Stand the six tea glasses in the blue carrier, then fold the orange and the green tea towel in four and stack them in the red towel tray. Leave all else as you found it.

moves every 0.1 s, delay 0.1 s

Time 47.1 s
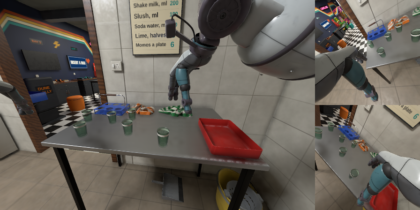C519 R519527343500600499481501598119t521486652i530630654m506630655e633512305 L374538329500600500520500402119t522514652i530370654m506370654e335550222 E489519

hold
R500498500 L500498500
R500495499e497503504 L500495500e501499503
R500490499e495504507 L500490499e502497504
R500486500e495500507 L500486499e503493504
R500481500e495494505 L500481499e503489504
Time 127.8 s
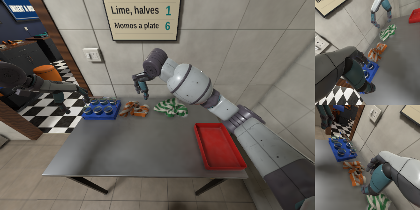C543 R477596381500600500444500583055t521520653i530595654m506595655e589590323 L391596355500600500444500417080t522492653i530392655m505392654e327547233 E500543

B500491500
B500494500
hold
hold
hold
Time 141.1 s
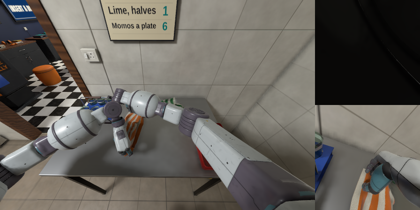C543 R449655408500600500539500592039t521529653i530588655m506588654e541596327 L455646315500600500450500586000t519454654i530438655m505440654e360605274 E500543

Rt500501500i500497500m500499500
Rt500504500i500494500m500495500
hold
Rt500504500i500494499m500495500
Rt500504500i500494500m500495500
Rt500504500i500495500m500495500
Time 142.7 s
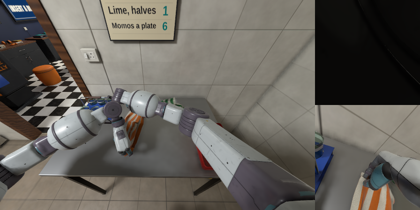C543 R449655408500600500539500592006t521540654i530565655m506567655e541596327 L455646315500600500450500586000t519454654i530438655m505440654e360605274 E500543

Rm500494500
Rt501508499i500497499m500498499
Rt502521494i499489495m501496497
Rt503532488i498482491m501492495
Rt504534486i498479490m501491495
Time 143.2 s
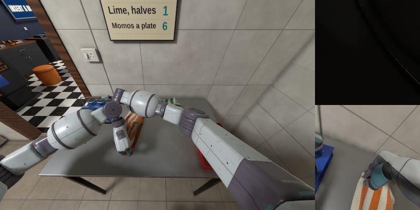C543 R449655408500600500539500592000t521543653i530561654m506561653e541596327 L455646315500600500450500586000t519454654i530438655m505440654e360605274 E500543

Rt504532487
hold
Ri497479490
Rt504532487
R501501501 L500499500
R502491500 L501490500
R504478500m500492496 L503480500
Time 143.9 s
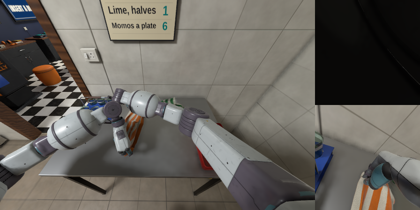C543 R449655408500600500539500592000t521545653i531560654m507559653e541596327 L455646314500600500450500586000t519454654i530438655m505440654e360605274 E500543

R510464499 L509470499500498500500
R517459498e520484509 L515465497500497500500
R523455497t505532486e526482510 L520462496500496500500
R527454497e528482508 L523462496500496500500
R529456496e529484507 L525463495499495500500
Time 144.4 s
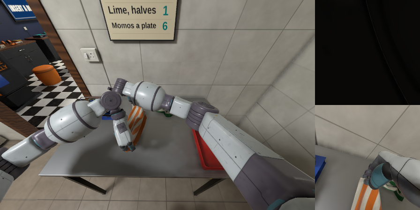C543 R456636407500600501539499592000t521546653i531561654m505559653e549590330 L462629313500600501446499584000t519454654i530438655m505440654e362602280 E500543

R529455496e529483506 L526463495499495500500e514494524
R531457495e529484505 L527464495499495499500
R533456496e529483504 L528464495500494499500
R535458495e533475505 L530465494500494500500
R536459495e536467505 L531466494499494500500
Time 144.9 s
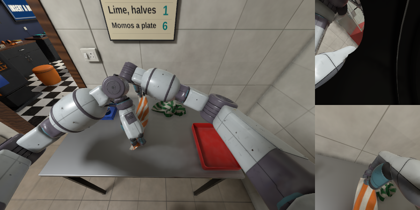C543 R472613404500600501538500592000t521546653i531561654m505559653e565582333 L476609311500600500438499578000t519454654i530438655m505440654e370599292 E500543

R538461495e536471502 L533468494499494499500
R539464494e534480498 L534470494500493499500
R540467493e533485496 L535472493500493499500
R538469494499501500500e532486494 L533475494500493500500
R532477495 L527482495499495500500
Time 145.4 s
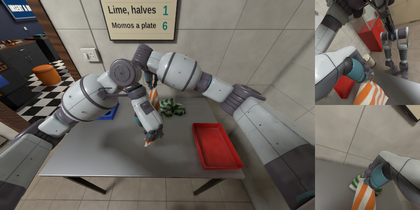C543 R492594401500600501539499592000t521546653i531561654m505559653e584570333 L493593307500600500429500571000t519454654i530438655m505440654e384595307 E500543

R523484497 L520487497500496499500
R512493499 L510494498
R503497500 L502498500500499499500
hold
L499500500
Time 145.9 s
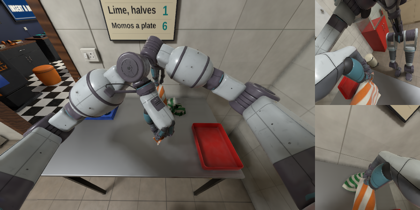C543 R500589400500600500539500592000t521546653i531561654m505559653e592567331 L500589306500600500426500567000t519454654i530438655m505440654e391593313 E500543

hold
hold
hold
hold
hold
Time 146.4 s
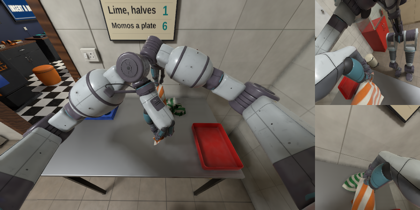C543 R500589400500600500539500592000t521546653i531561654m505559653e592567331 L500589306500600500426500567000t519454654i530438655m505440654e391593313 E500543

hold
hold
hold
hold
hold
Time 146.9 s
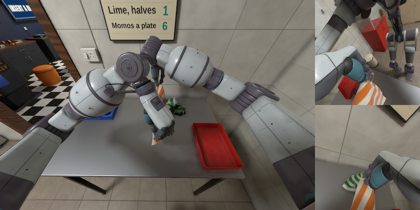C543 R500589400500600500539500592000t521546653i531561654m505559653e592567331 L500589306500600500426500567000t519454654i530438655m505440654e391593313 E500543

hold
hold
hold
hold
hold
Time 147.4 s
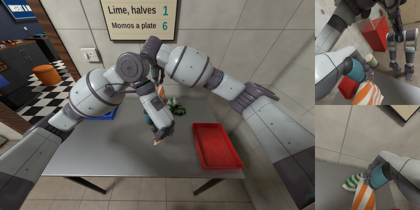C543 R500589400500600500539500592000t521546653i531561654m505559653e592567331 L500589306500600500426500567000t519454654i530438655m505440654e391593313 E500543

hold
hold
hold
hold
hold
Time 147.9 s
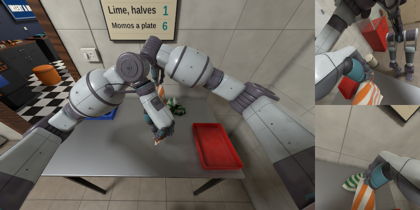C543 R500589400500600500539500592000t521546653i531561654m505559653e592567331 L500589306500600500426500567000t519454654i530438655m505440654e391593313 E500543

hold
hold
hold
hold
hold
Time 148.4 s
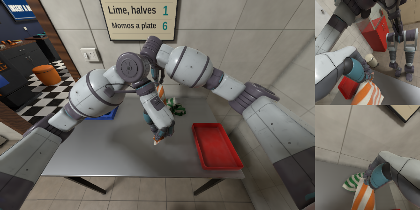C543 R500589400500600500539500592000t521546653i531561654m505559653e592567331 L500589306500600500426500567000t519454654i530438655m505440654e391593313 E500543

hold
hold
R497509496500501500500 L493509494500501500500
R493518492500502500500 L484518488500503500500
R485526489500503500500 L473526486500504500500
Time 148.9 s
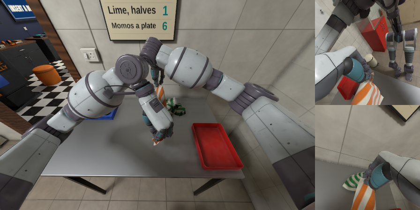C543 R499591399500600500540500592000t521546653i531561654m505559653e591567331 L498591305500600500426500568000t519454654i530438655m505440654e390594312 E500543

R479526491500504500500 L466526488500504500500
R474527494500504500500e478512504 L461527491500503500500
R472527496500504499500e475510505 L461526495500503500500
R472525498500503499500e474510504 L461525497500503500500
R472526497500503500500e473512502 L463526498500503501500
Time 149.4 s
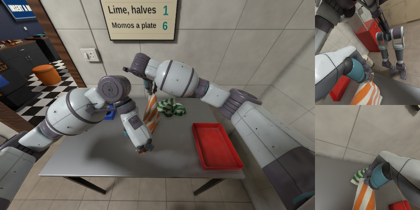C543 R488604396500600500546500589000t521546653i531561654m505559653e583575332 L480604300501600500431500572000t519454654i530438655m505440654e373599295 E500543

R472528498e474514501 L464528498500503501500
R471531498500502500500e474513501 L466530499
R471533499e477503503 L467532499500502501500
R471533500501501500500e477499503 L467533500
R472533500501501500500e476505501 L468534500
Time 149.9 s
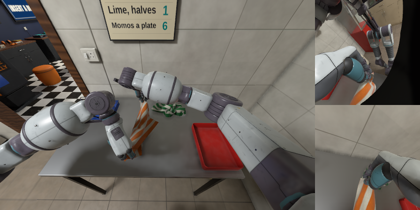C543 R473620395500600499549500587000t521546653i531561654m505559653e569580333 L462620299500600500434500575000t519454654i530438655m505440654e356598275 E500543

R472535499e474513498 L469534500500501500500
R472534500500501501500e473515497 L469534500500501500500
R471533500 L469533501
R472534500 L469534500500501501500
R473533500501501500500 L470532501
